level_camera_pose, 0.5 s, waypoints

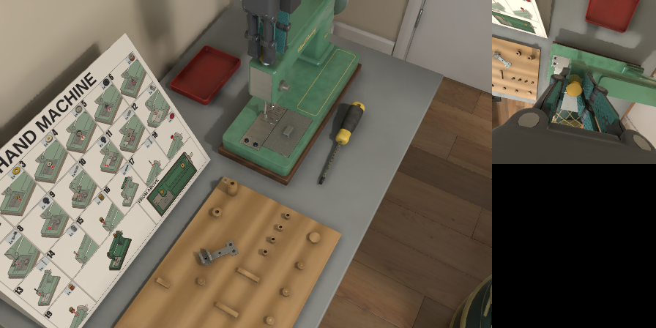R 32 601 665, 0 100 -1, 54 1 84, 24. Base. Camera 840, -1 82 57, 100 1 0
R508650416500600499554501584024 B500500500

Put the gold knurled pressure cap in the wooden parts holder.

R508645416501600499555500584014
